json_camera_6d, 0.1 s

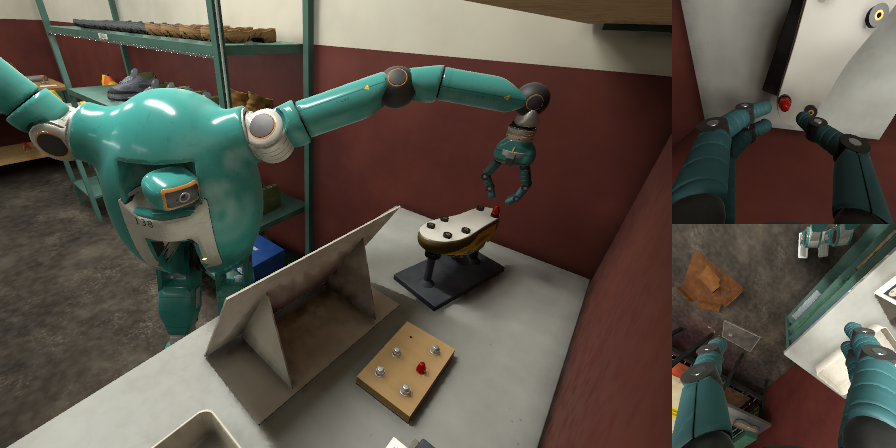R -677 -131 432, -4 86 51, 100 0 8, 126, tips 0 -75 146, 12 74 147, -12 74 147. L 427 -74 869, -4 86 51, -81 -32 49, 27, tips 0 22 146, 12 -22 147, -12 -22 147. Base. Camera 600, 4 -86 -51
{"right": {"position": [-0.677, -0.131, 0.432], "rotation": [-0.071, -0.509, 0.858, 0.997, -0.005, 0.080], "gripper": 0.126, "thumb": [0.000, -0.075, 0.146], "index": [0.012, 0.074, 0.147], "middle": [-0.012, 0.074, 0.147]}, "left": {"position": [0.427, -0.074, 0.869], "rotation": [-0.585, 0.392, -0.710, -0.810, -0.321, 0.490], "gripper": 0.027, "thumb": [0.000, 0.022, 0.146], "index": [0.012, -0.022, 0.147], "middle": [-0.012, -0.022, 0.147]}, "base": [0.000, 0.000, 0.000]}

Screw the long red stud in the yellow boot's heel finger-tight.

{"right": {"position": [-0.677, -0.131, 0.432], "rotation": [-0.071, -0.510, 0.857, 0.997, -0.005, 0.080], "gripper": 0.126, "thumb": [0.000, -0.075, 0.146], "index": [0.012, 0.074, 0.147], "middle": [-0.012, 0.074, 0.147]}, "left": {"position": [0.427, -0.072, 0.870], "rotation": [-0.623, 0.376, -0.686, -0.781, -0.340, 0.524], "gripper": 0.027, "thumb": [0.000, 0.022, 0.145], "index": [0.012, -0.022, 0.147], "middle": [-0.012, -0.022, 0.147]}, "base": [0.000, 0.000, 0.000]}
